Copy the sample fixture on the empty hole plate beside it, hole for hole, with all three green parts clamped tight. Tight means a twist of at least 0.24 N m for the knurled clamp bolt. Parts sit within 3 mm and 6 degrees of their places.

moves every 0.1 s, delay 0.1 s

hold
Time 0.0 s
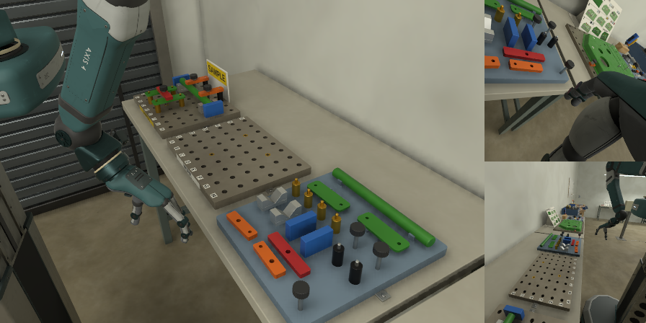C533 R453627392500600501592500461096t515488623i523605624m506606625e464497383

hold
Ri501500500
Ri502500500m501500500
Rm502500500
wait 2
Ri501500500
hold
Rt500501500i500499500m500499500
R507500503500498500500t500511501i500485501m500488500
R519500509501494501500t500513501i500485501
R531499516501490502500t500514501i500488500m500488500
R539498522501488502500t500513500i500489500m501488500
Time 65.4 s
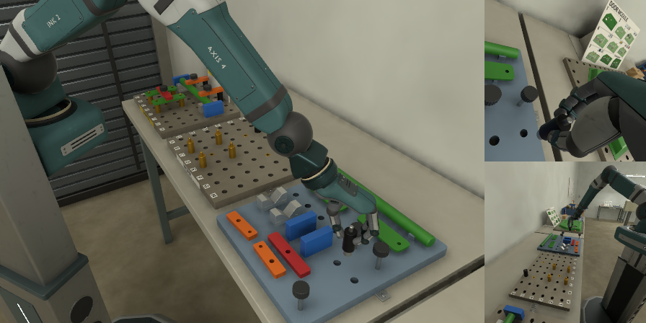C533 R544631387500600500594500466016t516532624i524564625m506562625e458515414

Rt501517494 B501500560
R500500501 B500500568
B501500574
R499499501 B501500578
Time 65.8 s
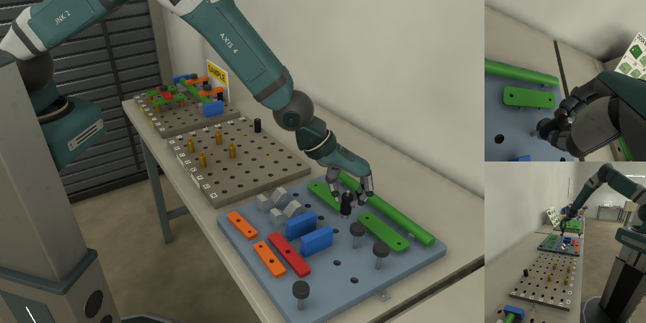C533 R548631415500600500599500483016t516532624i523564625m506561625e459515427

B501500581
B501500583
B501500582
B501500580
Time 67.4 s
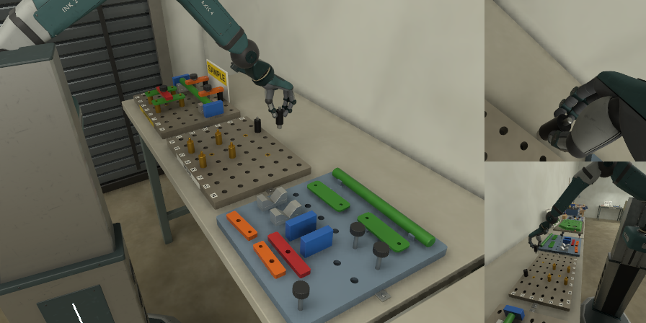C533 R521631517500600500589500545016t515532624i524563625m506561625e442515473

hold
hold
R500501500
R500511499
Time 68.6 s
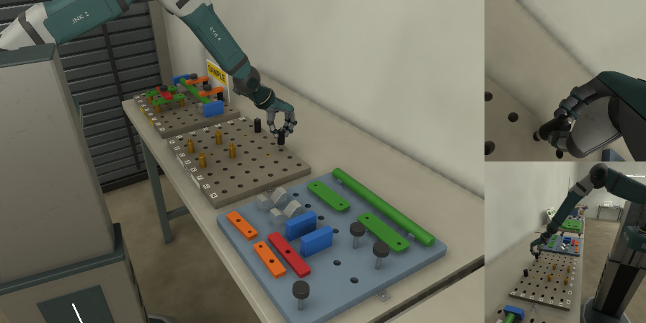C533 R522648516501600500589499545016t515532624i524563625m506562625e448526475

hold
Rt501518494
hold
R500499501500499499500
R500502501
R499506500
R499509500
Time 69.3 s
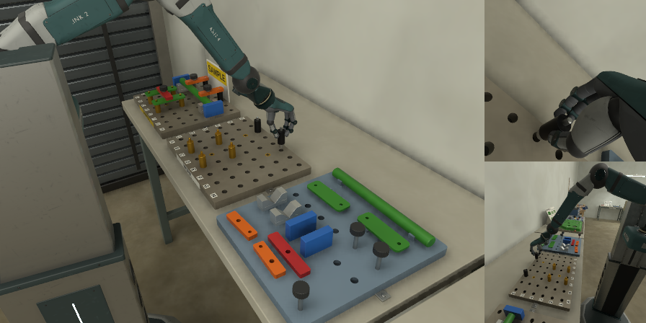C533 R522648516502600500589498546016t515532624i524563625m506562625e448527476

R500510500
R500510500
R500509500
R499507500
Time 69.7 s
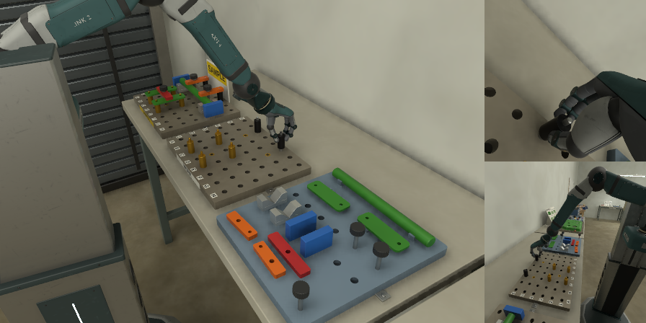C533 R522652516502600500589498546016t515532624i524563625m506562625e449530476

R500503500
hold
hold
Rt501513496i499493498m500493497
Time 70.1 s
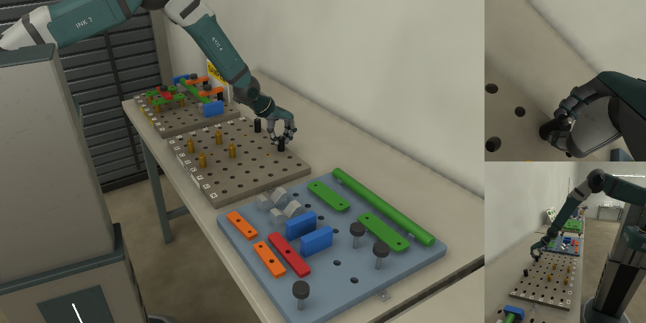C533 R522654516502600500589498546016t515532624i524563625m506562625e450532476

Rt500505499i500498499m500497499
Rt500499500i500501500m500501500
Rt500497500i500503500m500503500
R499499500t500495500i500505500m500505500
Rt500483500i500518500m500518499
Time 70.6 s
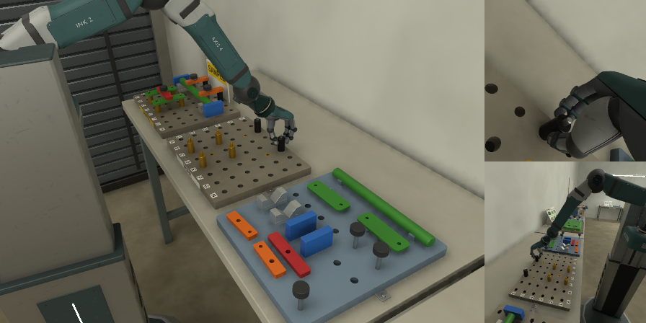C533 R522654516502600500589498546020t515529624i524565625m506563626e450532476

R500499500t500473500i500527500m500528499
R500497500t500470500i500529500m500531499
R500488500i500518500m500520500
R500478500
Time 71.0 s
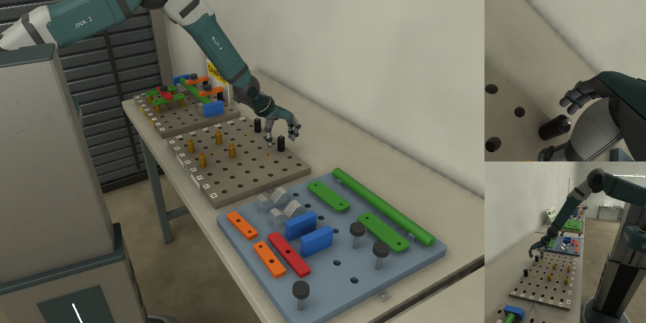C533 R522653516502600500589498546074t515504625i524593626m507591625e449531476

R500472500
R500472500
R500482500
R500493500
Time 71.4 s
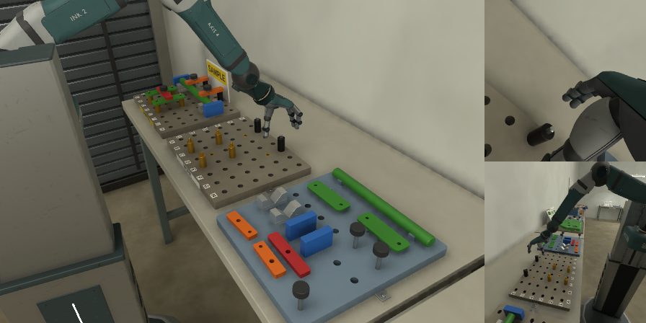C533 R522642516503600500589498546092t515493624i524600625m507600625e446522475

hold
hold
B497500500
B487500501
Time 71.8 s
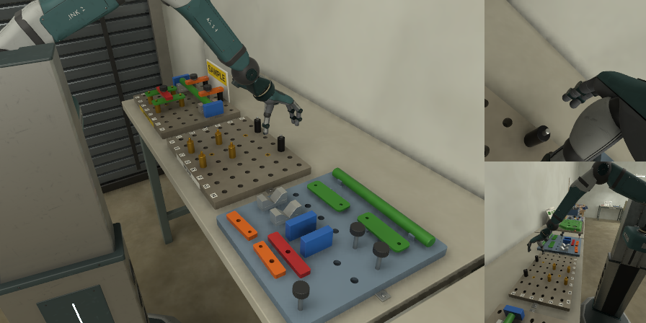C533 R522641516502600500589498546092t515493624i524600625m507600625e446522475

B474500501
B460500501
B449500502
R500500499 B441500503
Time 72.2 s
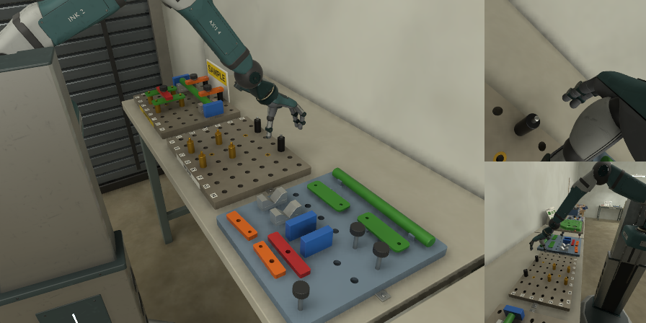C533 R525642508502600499589498546092t515493624i524600625m507600625e449522466

B437500503
B436500503
B439500503
B445500503
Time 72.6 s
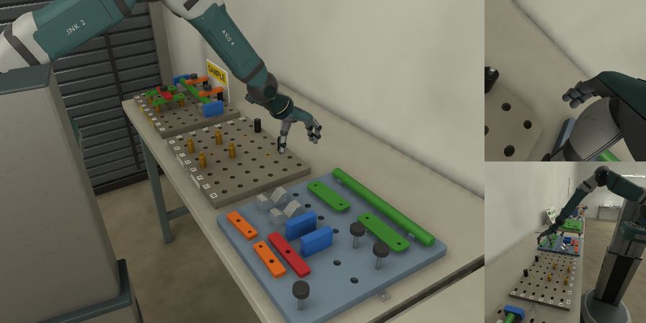C533 R533642484502600500588498547092t515493624i524600625m507600625e457522442

B454500502
B466500502
B480500501
hold
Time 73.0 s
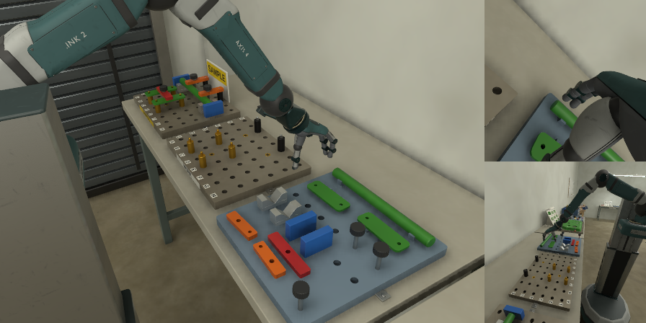C533 R539642466502600500588498547092t515493624i524600625m507600625e464522424

hold
hold
hold
hold
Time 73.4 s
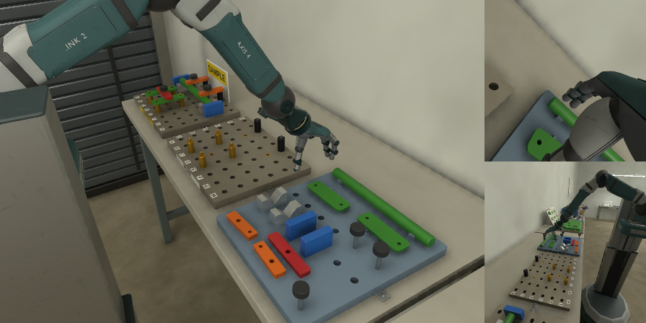C533 R540642465502600500588498548092t515493624i524600625m507600625e464522422

hold
hold
R488501494
R475502486
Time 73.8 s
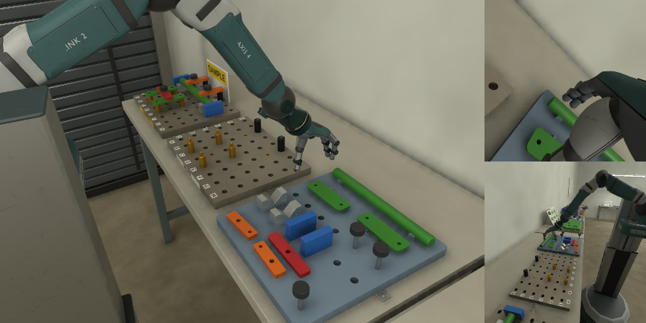C533 R540642465502600500588498548092t515493624i524600625m507600625e464522422

R463502480500501501500
R456503477
R455503477500501502500
R459505479
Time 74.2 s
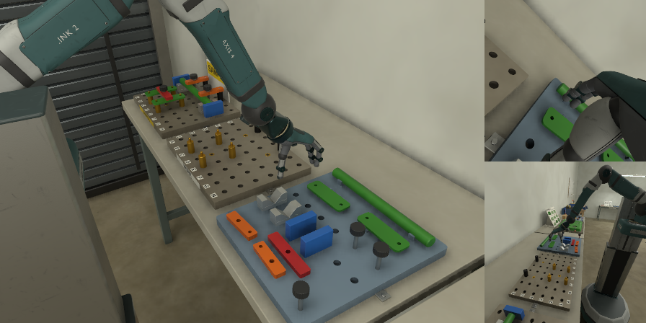C533 R526643458502600500588498547092t515493624i524600625m507600625e461515420

R468509483
R478515488
R487524493
R494530497500501501500
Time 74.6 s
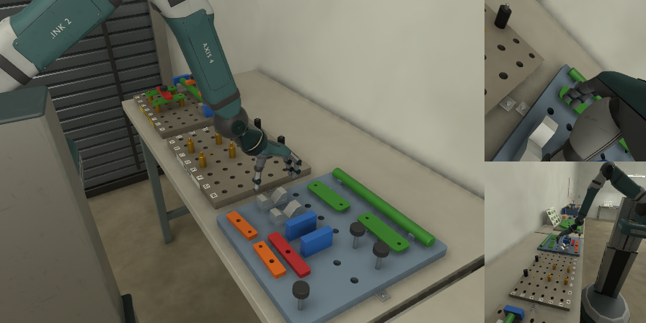C533 R512646450501600500589499546092t515493624i524600625m507600625e459512419

R498527499
R500520500
R499511500
hold
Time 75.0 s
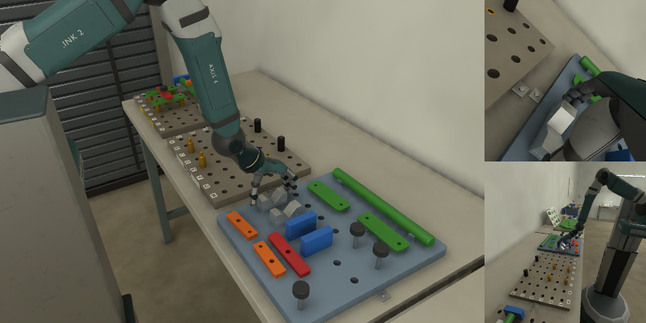C533 R510658450500600500589500546092t515493624i524600625m507600625e464521422

R500500500
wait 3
Rt500506500i500495500m500495500
hold
Rt500506500i500496500m500495500
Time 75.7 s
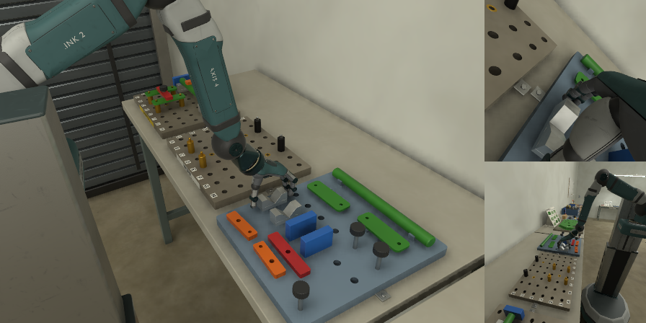C533 R510658450500600500589500546089t515495624i524599626m507599625e464521422

Rt500506500i500496500m500495500
Rt500506500i500496500m500495500
Rt500506500i500496500m500495500
Rt500501500i499500500m499500500
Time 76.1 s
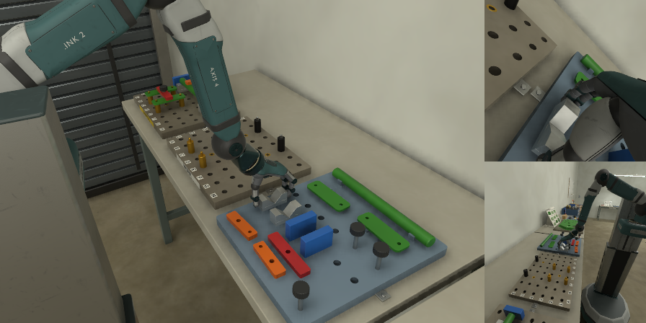C533 R510658450500600500589500546074t515503624i524592626m507592625e464521422

Rt500508501i500498501m500497500
Rt500516500i500494500m500493499
Rt501522499i500490500m500489499
R501499500t501520499i499490500
R501497499t501521498i499490500m500489499
R500494499
R500492500
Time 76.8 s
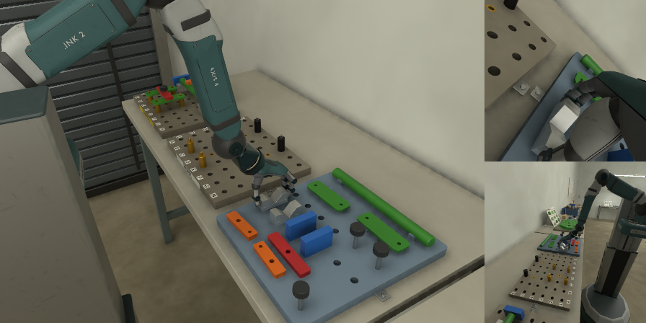C533 R510657449500600500589500545071t515506624i524591625m506592625e464520422

R500491500
R500490500
R500487500
R500482501
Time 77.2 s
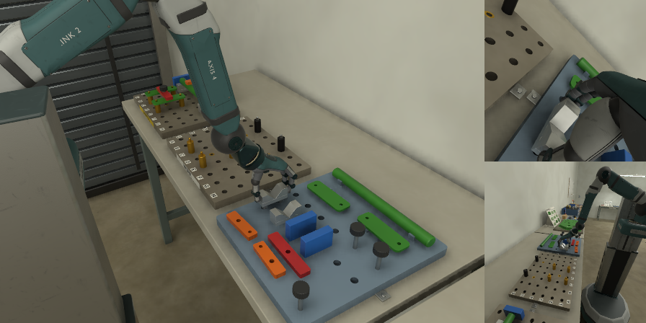C533 R510654449500600500589500545071t515506624i524591625m506592625e463517421

R501475504500499500500
R503468510500498500500
R505468515500497500500
R507472520500497500500
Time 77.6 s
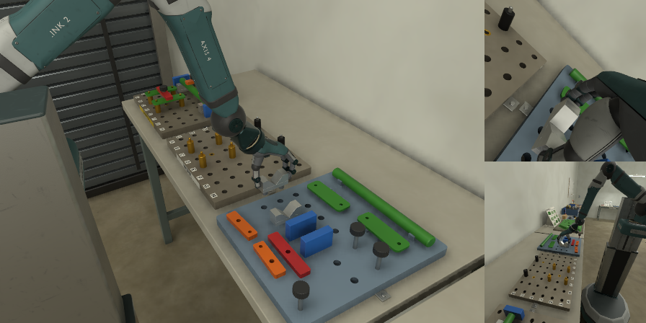C533 R511643452500600500588500547071t515506624i524591625m506592625e458510419

R506482517500498500500
R504491510500499500500
hold
hold
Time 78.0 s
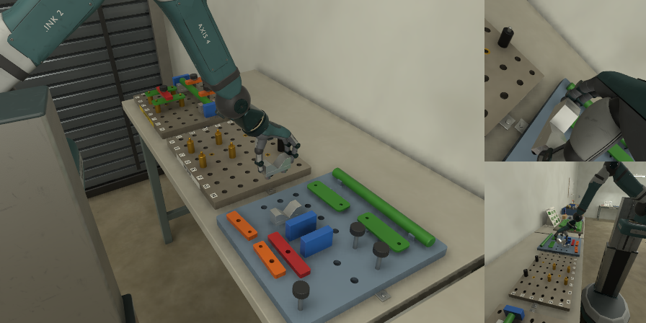C533 R513636458500600500587500549071t515506624i524592625m506592625e454506420

hold
B502500500
B509500499
B518500499
B528500498
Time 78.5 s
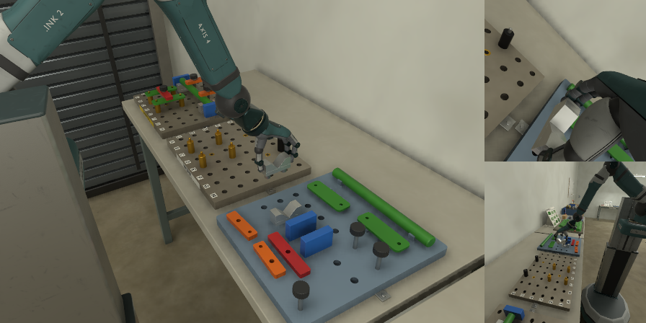C533 R513636459500600500587500549071t515506624i524592625m506592625e453506423

B538500498
B547500497
B554500497
B559500496
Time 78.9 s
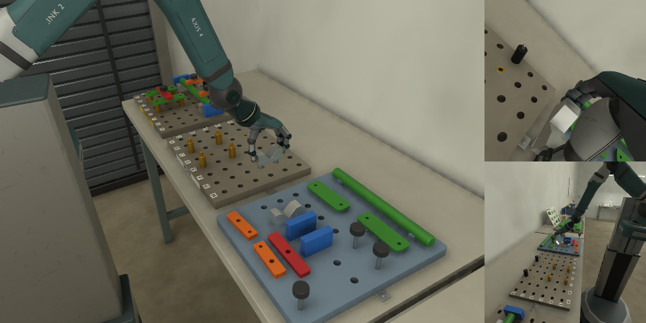C533 R508636472500600500587500549071t515506624i524592625m506592625e449506435

B565500495
B569500495
B571500495
B571500495
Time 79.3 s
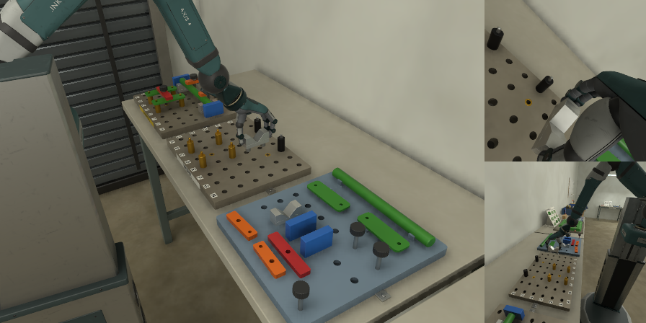C533 R500636496500600500588500548071t515506624i524592625m506592625e440506459

B570499495
R500499499 B568499496
Rt500520499 B565500498
B560500499
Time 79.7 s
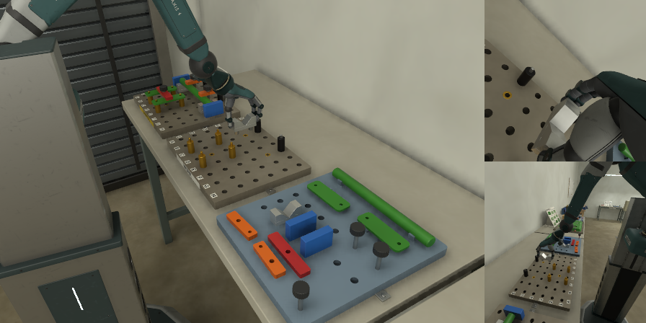C533 R492636522500600500589500547071t515506624i524592625m506592625e432506486

B554500497
B546500496
B538500497
B528500498
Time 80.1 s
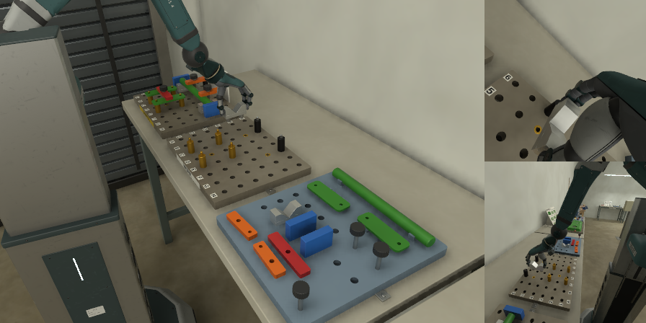C533 R485636543500600500589500546071t515506624i524591625m506591625e425506508

B519500499
hold
hold
hold
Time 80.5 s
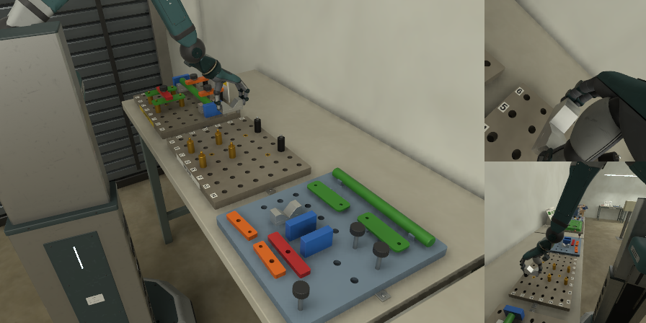C533 R483636551500600500589500546071t515506624i524591625m506591625e422506516

hold
hold
hold
hold
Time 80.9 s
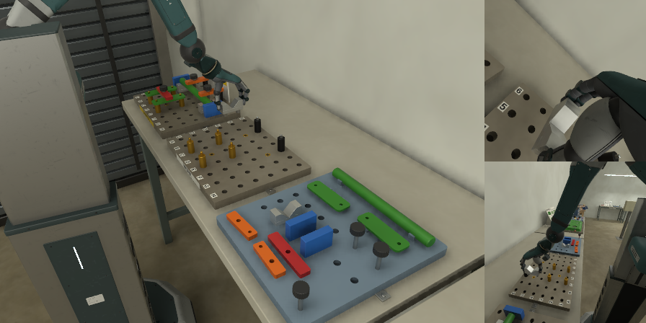C533 R483636551500600500589500546071t515506624i524591625m506591625e422506516

R499510500
R499521502500500501500
R499529503
R499529502
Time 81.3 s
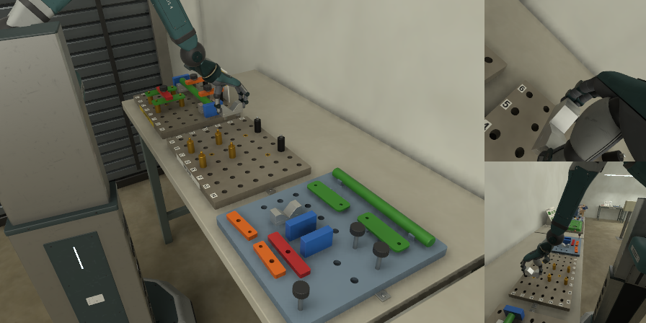C533 R482641551500600500589500546071t515506624i524591625m506591625e424509517

R499524501
R499516501
R499508501
hold
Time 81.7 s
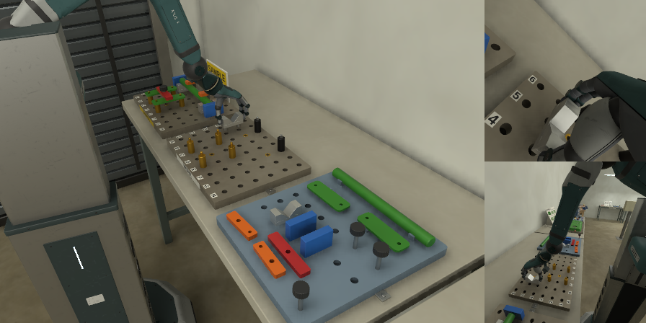C533 R482651552499600500589501546071t515506624i524591625m506591625e429517520

hold
hold
R500500499
R500502499
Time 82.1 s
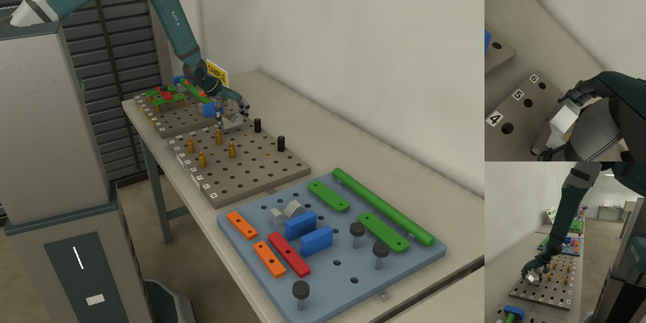C533 R482652552499600500589501546071t515506624i524591625m506591625e429517520

R500505499
R500507500
R500508500
R500508500
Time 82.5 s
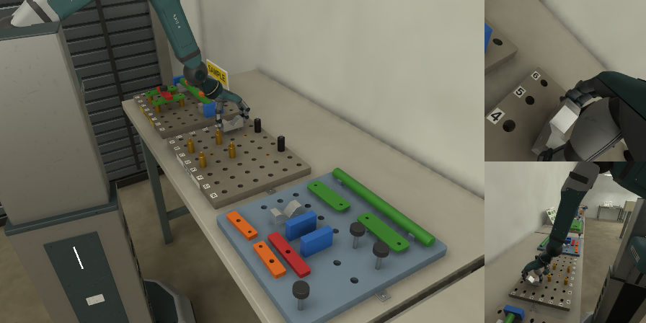C533 R482654552499600500589501546071t515506624i524591625m506591625e430519520

R500509500
R500508500
R500505500
hold
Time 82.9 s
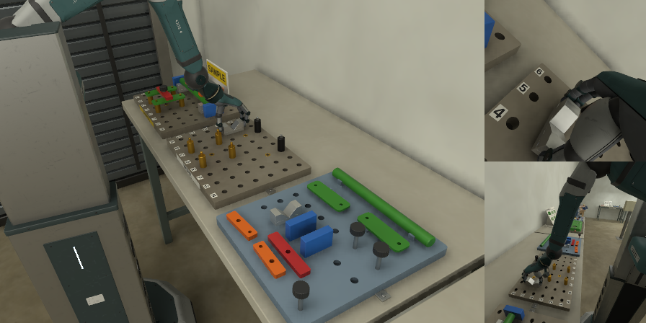C533 R482658552499600500589501546071t515506624i524591625m506591625e431522521

hold
Rt501516500i500493501m500492500
Rt500505500i500498500m500497500
Rt500499500i500501500m500501500
Rt500497500i500503500m500503500
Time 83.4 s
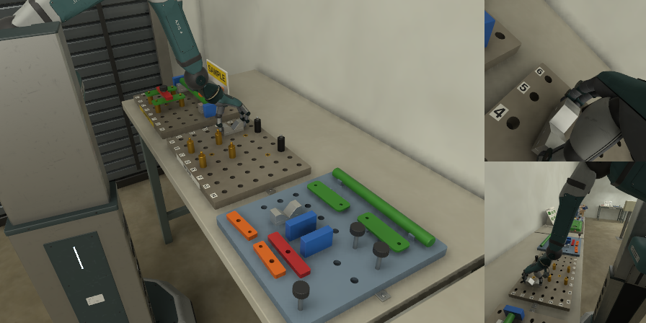C533 R482658552499600500589501546073t516504624i524592625m507592625e431522521

Rt500495500i500505500m500505500
Rt500488500i500510500m500511500
Rt500491500i500506500m500506500
Ri499501500
R500498500
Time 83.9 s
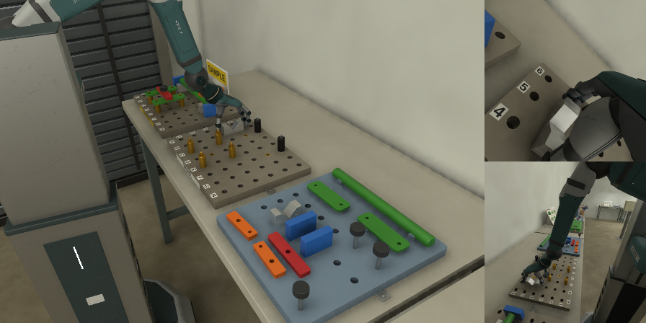C533 R482658552499600500589501546093t515493624i524602625m507602625e431523521

R500490500
R499481500
R498474502
R497472504500499500500
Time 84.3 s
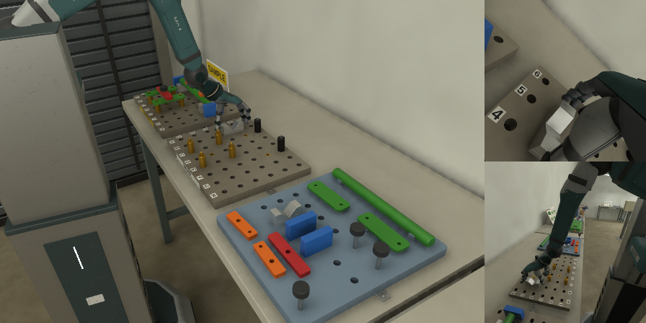C533 R482654552499600500589501546093t515493624i523600626m507601625e430519520

R495475508500498500500
R493480510500497499500
R494488508
R497495504500499500500
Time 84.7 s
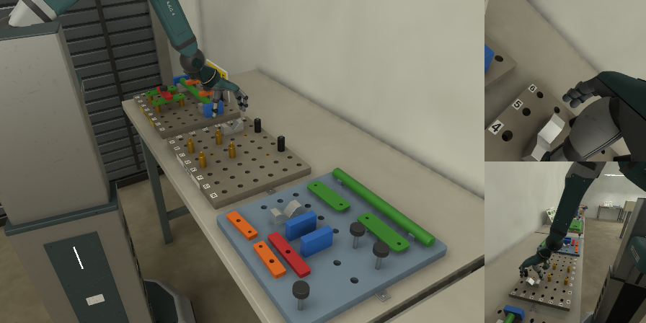C533 R480643555500600500587499549093t515493624i523600626m507601625e424510520

hold
hold
hold
B496500500
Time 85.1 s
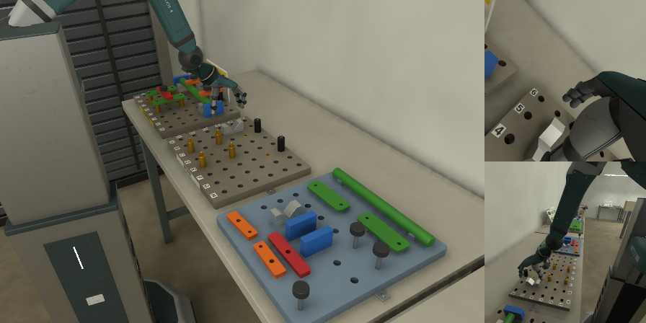C533 R479642555500600500587500549093t515493624i523600626m507601625e424510520

B488500499
B478500499
R501500497 B469500499
B461500498
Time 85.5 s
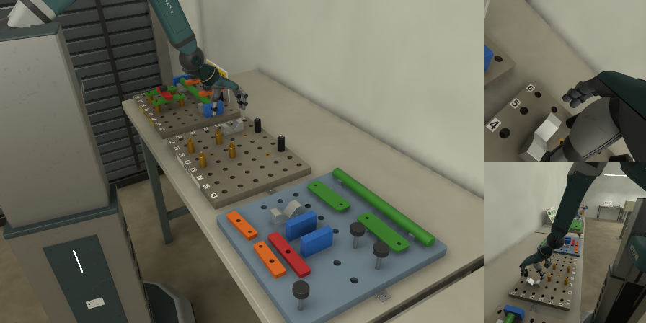C533 R481643551500600500587500549093t515493624i523600626m507601625e425510515

B454500498
B447500497
B441500497
B436500496
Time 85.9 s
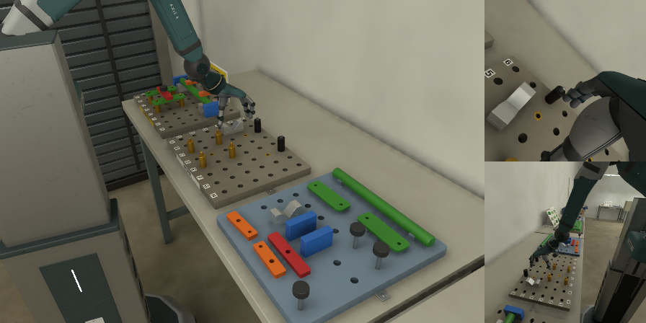C533 R488643529500600500588500548093t515493624i523600626m507601625e433510491

B432500496
B429500496
B428500496
B427500496
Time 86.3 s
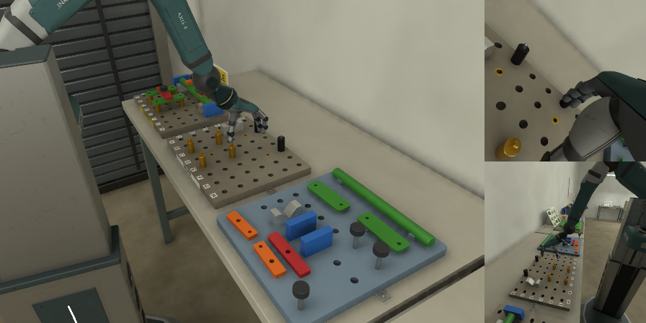C533 R496643504500600500588500547093t515493624i523600626m507601625e440510470

B428500496
B430500496
B433500496
B437500496
